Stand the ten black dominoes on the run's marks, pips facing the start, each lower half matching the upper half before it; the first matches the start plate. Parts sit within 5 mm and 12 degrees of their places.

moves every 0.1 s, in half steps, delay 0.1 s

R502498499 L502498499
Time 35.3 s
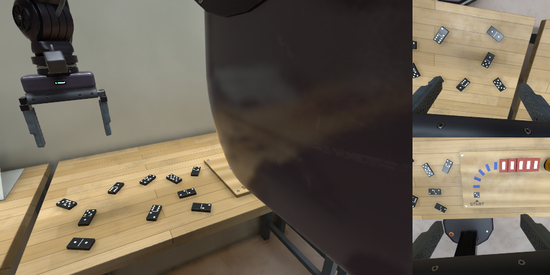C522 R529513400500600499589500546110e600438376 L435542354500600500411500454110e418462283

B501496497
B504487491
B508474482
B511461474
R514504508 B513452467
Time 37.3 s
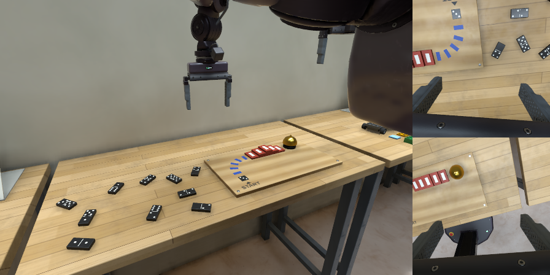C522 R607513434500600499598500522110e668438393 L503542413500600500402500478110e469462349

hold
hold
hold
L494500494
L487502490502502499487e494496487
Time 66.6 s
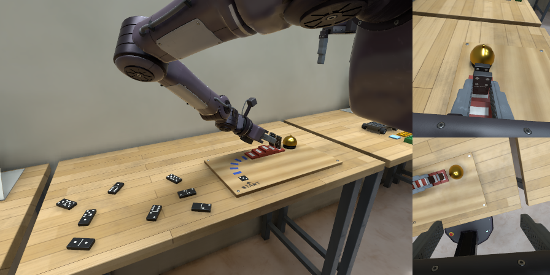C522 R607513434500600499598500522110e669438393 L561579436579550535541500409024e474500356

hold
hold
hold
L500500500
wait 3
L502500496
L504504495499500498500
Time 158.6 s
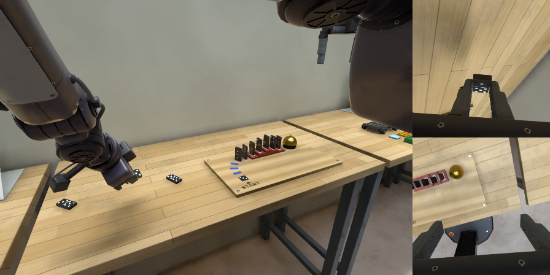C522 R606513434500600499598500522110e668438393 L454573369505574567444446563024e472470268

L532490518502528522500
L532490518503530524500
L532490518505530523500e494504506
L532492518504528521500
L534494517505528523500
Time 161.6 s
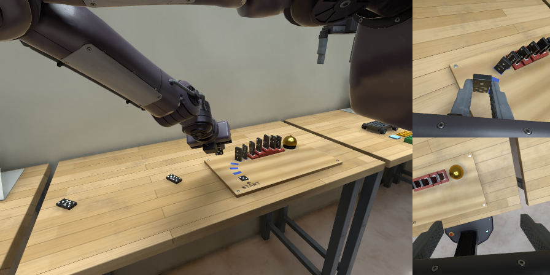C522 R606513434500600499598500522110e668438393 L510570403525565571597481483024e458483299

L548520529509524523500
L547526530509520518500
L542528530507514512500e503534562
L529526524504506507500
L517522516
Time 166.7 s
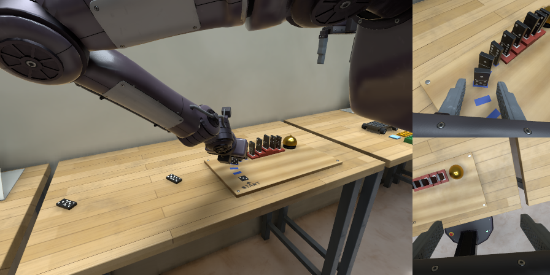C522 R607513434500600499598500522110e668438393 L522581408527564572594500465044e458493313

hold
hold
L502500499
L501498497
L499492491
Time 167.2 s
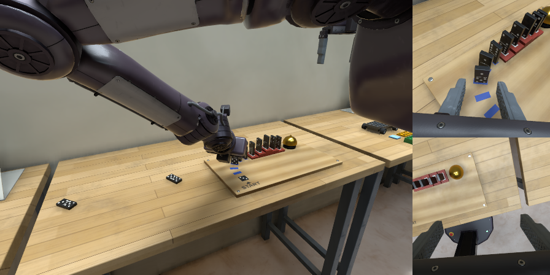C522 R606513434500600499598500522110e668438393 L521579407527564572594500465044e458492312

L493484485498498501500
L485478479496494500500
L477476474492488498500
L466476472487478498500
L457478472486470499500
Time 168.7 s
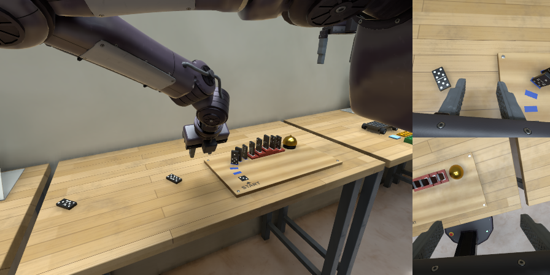C522 R606513434500600499598500522110e668438393 L494572396481579558594497534044e458485303

L464510494501464506500
L462512495503464505500
L457518496506464506500
L457524496507464507500e503520543
L460532496506470506500
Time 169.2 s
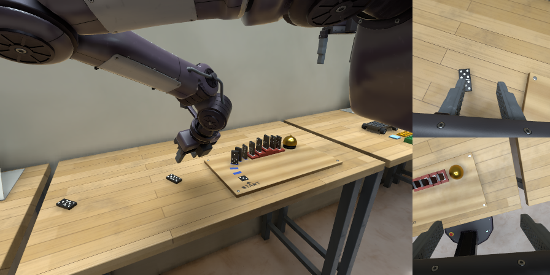C522 R606513434500600499598500522110e668438393 L483576395459577550577500564044e457489311

L467536499505478504500
L479536496502488503500
L491528496
L495520496
L498514497
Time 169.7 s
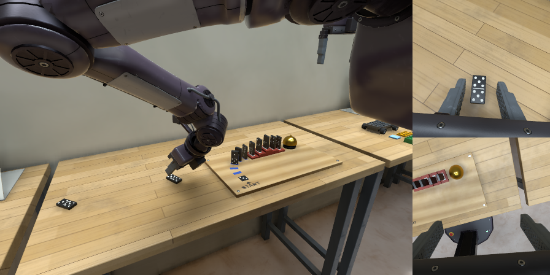C522 R606513434500600499598500522110e669437393 L475585395448573544564500577044e458493317

hold
hold
L502500499
hold
hold
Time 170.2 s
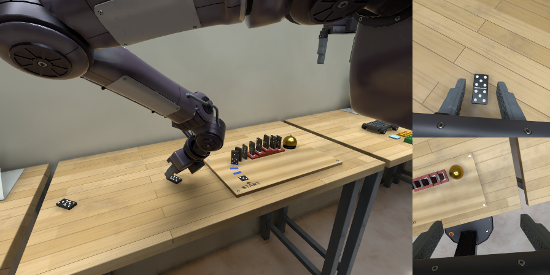C522 R606513434500600499598500522110e669437393 L475587395448573544565500576044e458493317

L502504499500500500497
L500510500
L500514500
L501516502
L502514499
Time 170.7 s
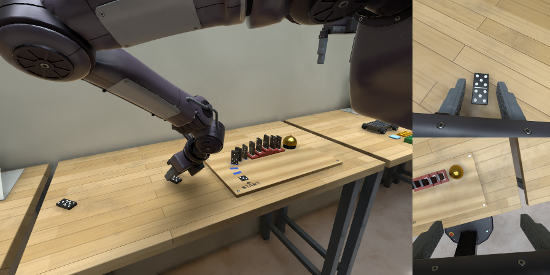C522 R606513434500600499598500522110e669437393 L474589395448573544565500576044e459494318

L501510497500500500497
hold
L500502500
hold
hold
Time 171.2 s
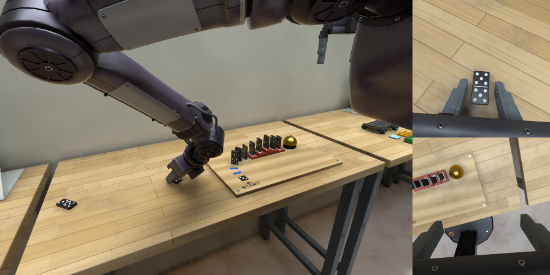C522 R606513434500600499598500522110e669437393 L474592396448573544564500576037e459495319

L502498499500500500497
hold
L501498497503500501497
hold
L502498499500500500497
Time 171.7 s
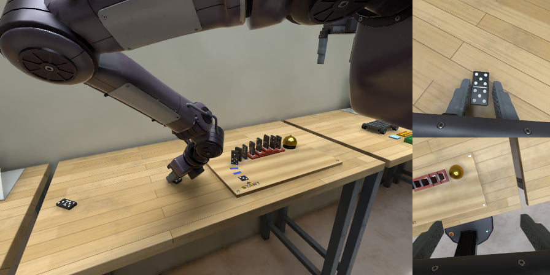C522 R606513434500600499598500522110e669437393 L474592396448573544564499576031e459495319

L502498499
L502498499500500500497
hold
L501498497500500500497
hold
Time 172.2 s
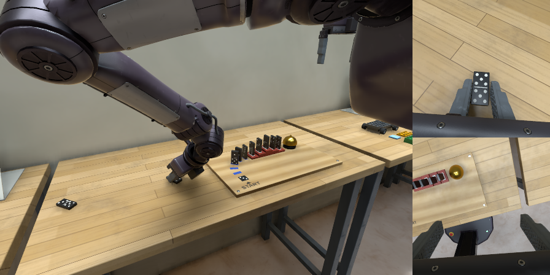C522 R606513434500600499598500522110e669437393 L474592396448573544564499577025e459495319

L503500498500500500497
hold
L502500499500500500497
hold
hold
L501490497
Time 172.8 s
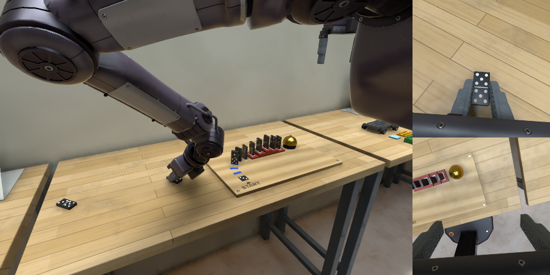C522 R607513434500600499598500522110e669437393 L474592396448573544564499577024e459495319

L503478498
L506466499505496497500
L511458495511492491500
L517454497514486484500
L518456498518480480500
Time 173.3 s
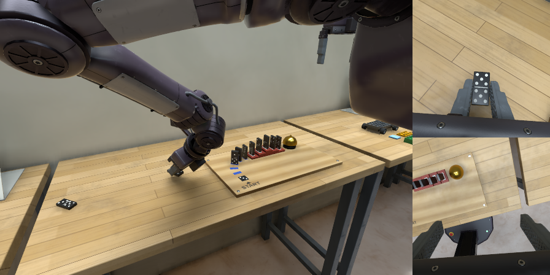C522 R606513434500600499598500522110e668437393 L476584395450574546561492579024e458492315

L518464498520478479500
L521470499520478479500
L523476500520478479500
L523480500520478479500
L523480500519480477500
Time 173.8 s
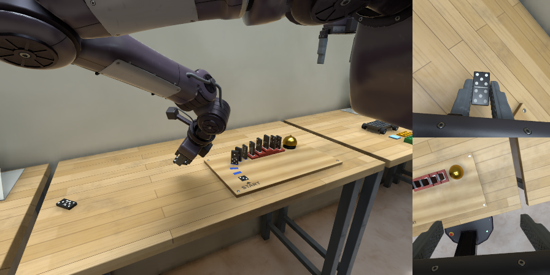C522 R606513434500600499598500522110e668437393 L481576395456575550539466586024e458490311

L522482501519480477500
L522486501519478477500
L522488501519478477500
L524488501518478475500
L523488500516480476500
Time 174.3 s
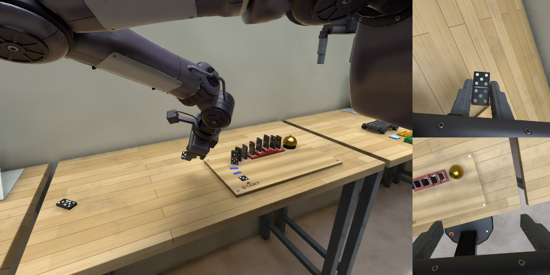C522 R606513434500600499598500522110e668437393 L487572396463575554510445583024e458488308

L522490501516480476500
L522492501516478476500
L524492501515478474500
L526494500515480474500
L526494500515480474500
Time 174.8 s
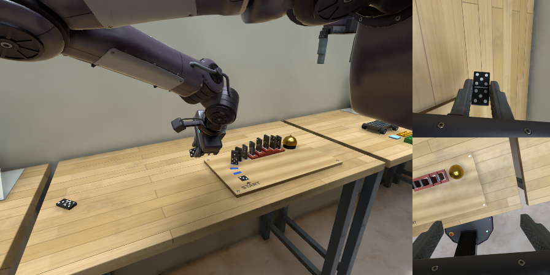C522 R606513434500600499598500522110e668437393 L493570396470575558479435573024e458488307

L524494501515478474500
L522494501514478473500
L523496500514480473500
L526496500514480473500
L526498500512478474500
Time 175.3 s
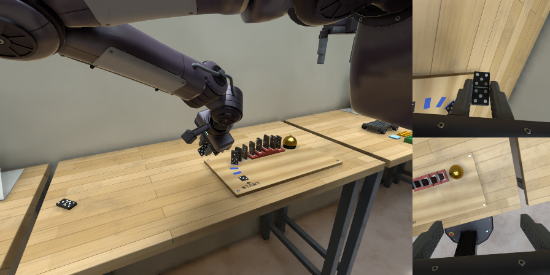C522 R606513434500600499598500522110e668437393 L500569397477574563448436557024e458487305

L524498501512478474500
L524498504511480472500
L524502504511480472500
L525502503511480472500
L524504501511480472500
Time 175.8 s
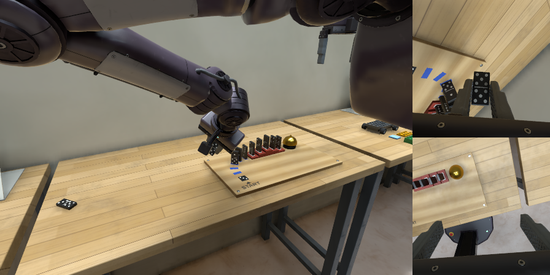C522 R607513434500600499598500522110e668437393 L506570398483573566423448537024e458488306

L525504503511480472500
L524504504510480470500
L524504504508480471500e499508514
L526506505508480471500
L529506506508480471500
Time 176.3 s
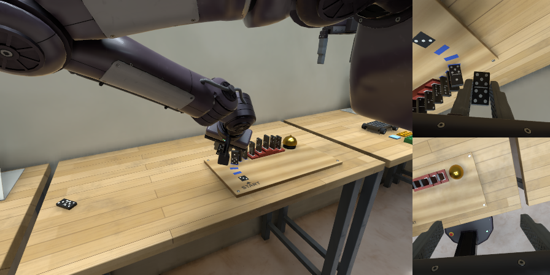C522 R607513434500600499598500522110e668438393 L513571400490571570406470516024e458491307

L531514504507480470500
L531520509508482471500
L531526512506484475500
L527532514505488481500
L520534514503494489500
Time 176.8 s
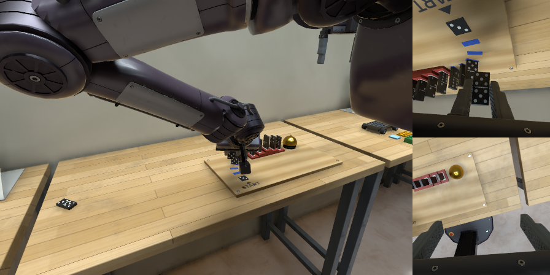C522 R607513434500600499598500522110e668438393 L521576403496569573400496498024e459498312

L512530512
L506522506
L504514502
hold
L502500499
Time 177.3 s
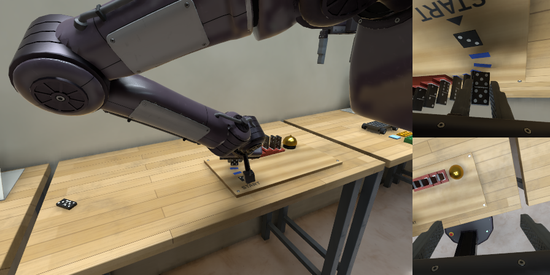C522 R607513434500600499598500522110e668438393 L523583405497568573400499496024e461504317

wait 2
L502500499
L503504498
L505508497502500499500
L503508498
L502506499
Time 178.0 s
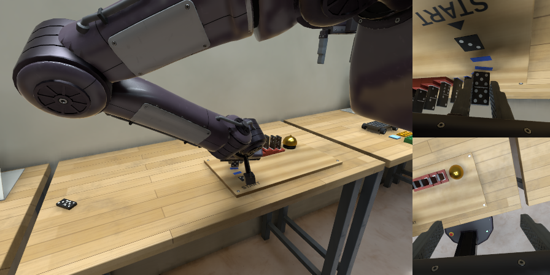C522 R607513434500600499598500522110e668438393 L524585405497568573400500497024e461505317

L501504497501498502500
L502502496
L502502496500500500500
L503502498
hold
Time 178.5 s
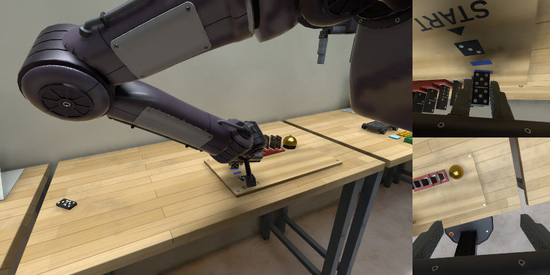C522 R607513434500600499598500522110e668438393 L524586405496568574400499496024e462506318

L501500497
L501500497
L501502497
hold
L501498497
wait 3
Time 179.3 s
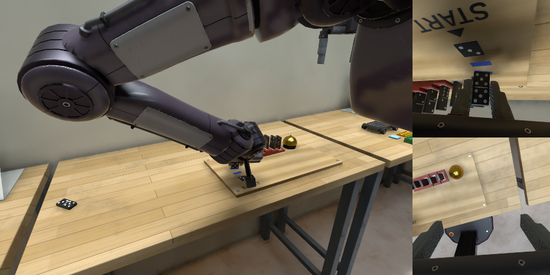C522 R607513434500600499598500522110e668438393 L524586405497568574400499496024e462506318

hold
hold
L502500499500500500520
hold
hold
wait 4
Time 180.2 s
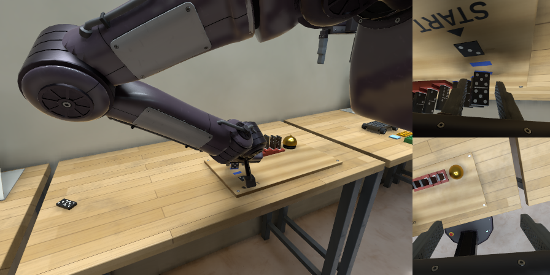C522 R607513434500600499598500522110e668438393 L524586405497568573400499496044e462506318

L502498496
hold
hold
L501498497
L501494494
L502490487
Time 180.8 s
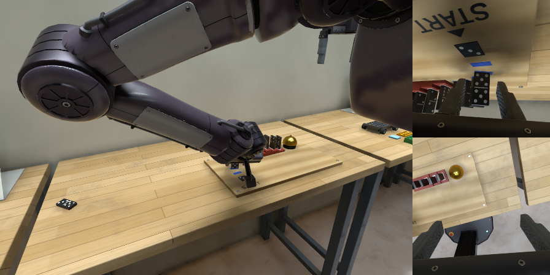C522 R607513434500600499598500522110e668438393 L524586405497568573400499496044e462506318

L502484480
L501480476
L501478476
L502482480
L503490489
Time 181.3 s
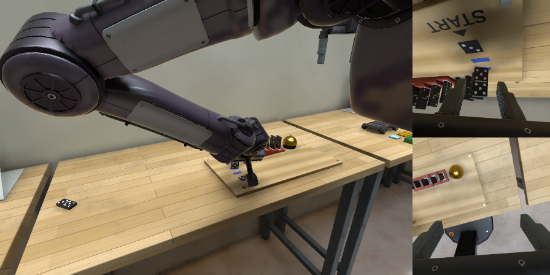C522 R607513434500600499598500522110e668438393 L524582400497568573400499496044e461503314

hold
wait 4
L501500497
hold
hold
L500492488
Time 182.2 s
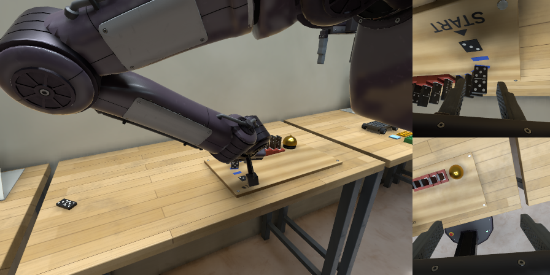C522 R607513434500600499598500522110e668438393 L524581399497568573400499496044e460502313

L496486479499502503500
L486482473498504508500
L474480469497506514500
L460482466494512520500
L450486468491516527500
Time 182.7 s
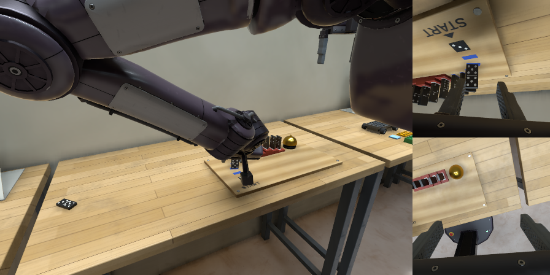C522 R607513434500600499598500522110e668438393 L519577393494569572400491500044e459497308

L444488471488516531500
L445490475488516531500
L447492479488518531500
L450494476488518531500
L450494479487518529500
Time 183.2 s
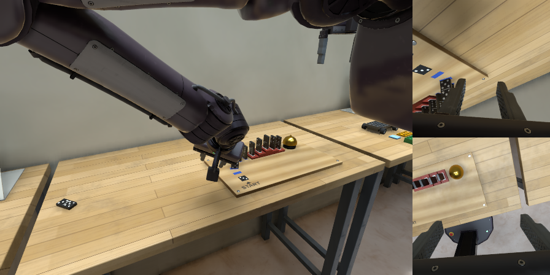C522 R606513434500600499598500522110e668438393 L503574386485573566408464519044e458484298

L448494480486518530500
L446496481486518530500
L448496485486518527500
L448496485483518527500
L447494486483518527500
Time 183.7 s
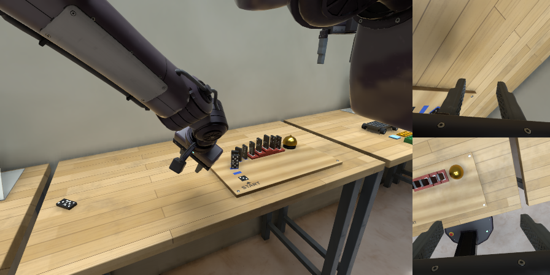C522 R606513434500600499598500522110e668438393 L488573382476576560426445540044e460476292

L448496485483518527500
L451498485483518527500
L452498487483520527500
L448498485482520528500e504498491
L447500483481518526500
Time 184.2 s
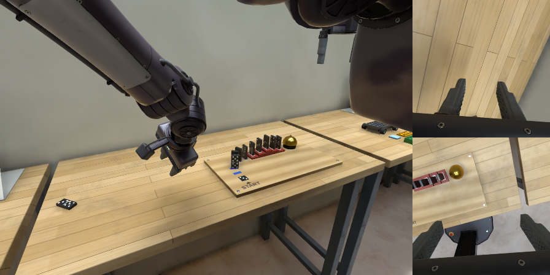C522 R606513434500600499598500522110e668438393 L473573379466578553451437561044e461471288

L447500486481518523500
L447500486481518523500
L446502484480518524500
L446504484480520524500
L444504485480520524500
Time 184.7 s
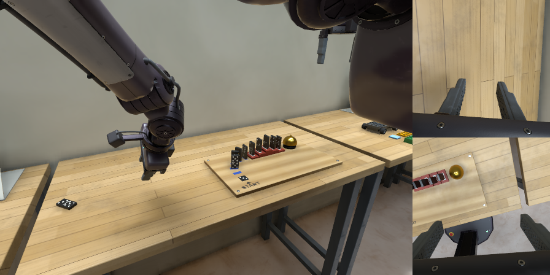C522 R606513434500600499598500522110e668438393 L457573375457578546479442579044e462470287

L445502487479518523500
L445500487479518523500
L445502487479518523500
L444504485476518522500
L441506484475518520500
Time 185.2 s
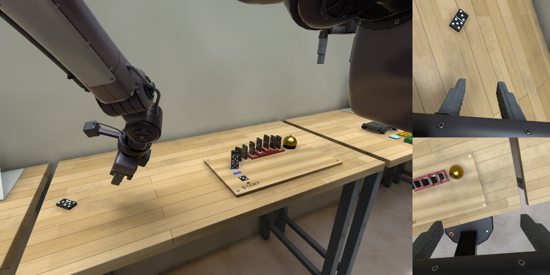C522 R606513434500600499598500522110e668438393 L441575372448576538506458591044e462469288

L439506486475518520500
L437508485478518521500
L435512486477518519500
L431516486474518518500
L429518487475516517500
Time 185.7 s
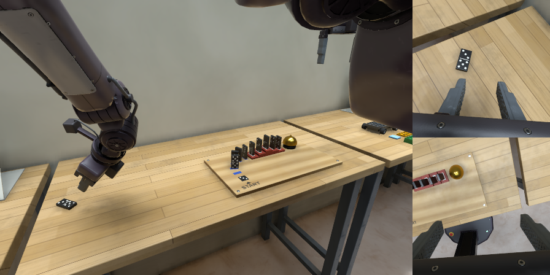C522 R606513434500600499598500522110e668438393 L423578369439573531528484595044e461472290

L437520489481512514500
L447522490487508510500
L463522492494504506500
L480520494
L492516495
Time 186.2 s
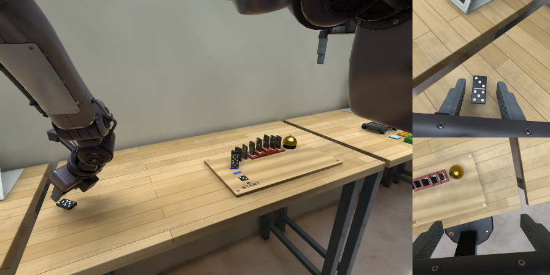C522 R606513434500600499598500522110e668438393 L407584367435571526537500593044e459477295

L501512497
L502504499
hold
hold
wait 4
L503496501
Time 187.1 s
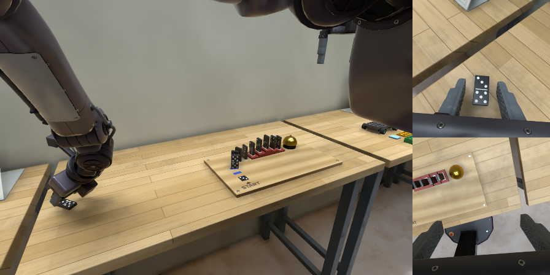C522 R606513434500600499598500522110e668438393 L407587367435571526537499593044e459479296

hold
hold
hold
L503506498500500500497
L503512498
L503514498
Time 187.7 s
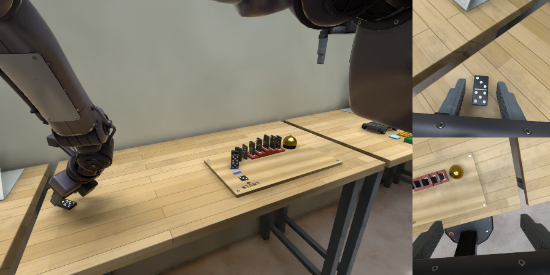C522 R606513434500600499598500522110e668438393 L407587367435571526537499593044e459480296

L501514497
L501514497500500500497
L502510499
L502506499
hold
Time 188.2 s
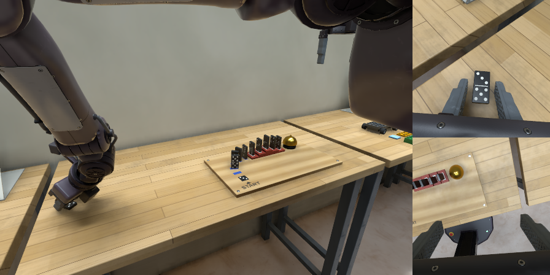C522 R606513434500600499598500522110e668438393 L407592367435571526537499593038e458482298

hold
L502498499501500502497
hold
L502498499500500500497
hold
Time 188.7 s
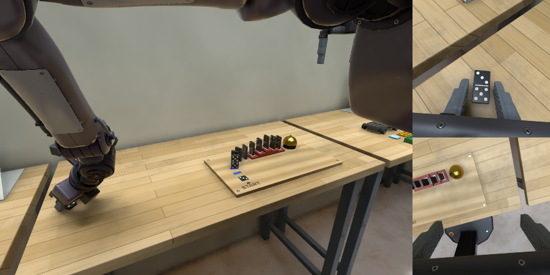C522 R606513434500600499598500522110e668438393 L407592367434571527537499593035e458483298

L502496499500500500497
hold
L503498498500500500497
hold
L502498499500500500497
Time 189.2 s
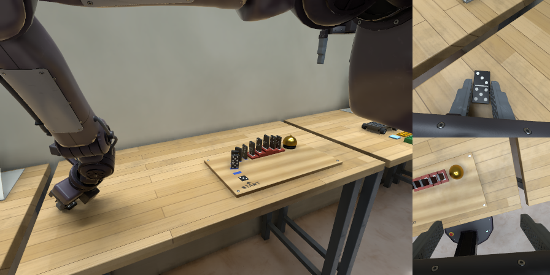C522 R606513434500600499598500522110e668438393 L407592367435571527537499593026e458483298

hold
L502498499500500500497
hold
L502498499500500500497
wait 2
L503486498
L508474498503500501497
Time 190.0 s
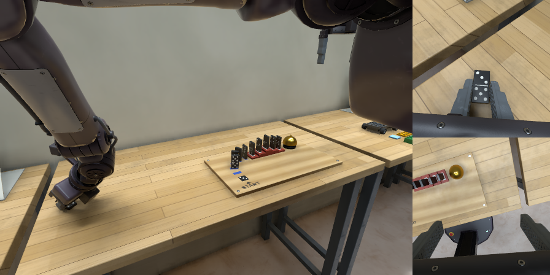C522 R606513434500600499598500522110e668438393 L407592367435571526537499593024e458483298

L514464501506496499500
L524460504510492494500
L536458506518486491500
L547460508523482488500
L549466507525480487500
